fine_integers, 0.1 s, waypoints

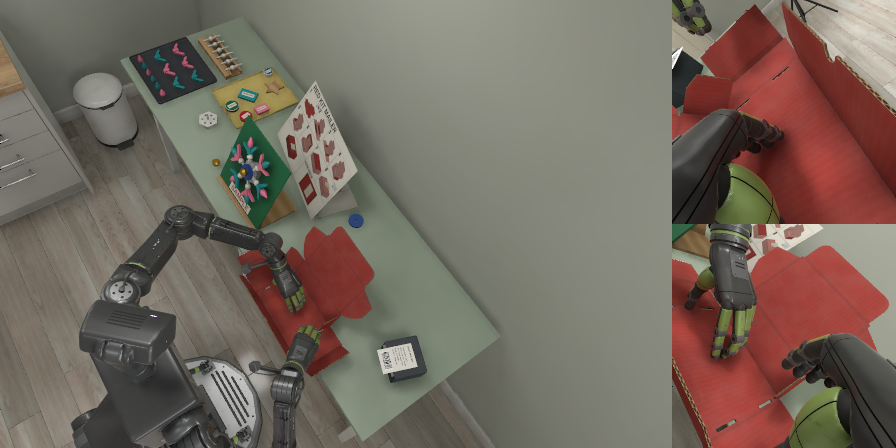R 410 -111 962, 25 19 -95, 79 53 31, 87, tips 15 -4 125, 21 98 126, 4 98 126, -12 98 122, -28 96 107. L 469 76 866, 1 -2 -100, 2 100 -2, 96, tips 16 9 123, 21 -105 125, 4 -106 125, -12 -107 122, -28 -103 103. Base. Camera 171 -390 2444, 34 33 -88, 82 -57 10
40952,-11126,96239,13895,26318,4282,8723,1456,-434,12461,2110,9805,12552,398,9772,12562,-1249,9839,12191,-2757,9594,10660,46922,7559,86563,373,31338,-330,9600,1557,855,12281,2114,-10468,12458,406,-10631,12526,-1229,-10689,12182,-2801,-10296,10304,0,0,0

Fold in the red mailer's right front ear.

39659,-10798,96541,11309,27421,5079,9600,1550,-1159,12353,2112,10494,12450,396,10557,12564,-1251,10628,12194,-2810,10384,10229,46806,7857,85551,316,31433,365,8438,1493,779,12320,2133,-10629,12434,287,-9942,12744,-1223,-10626,12181,-2792,-10321,10296,4,-31,-3
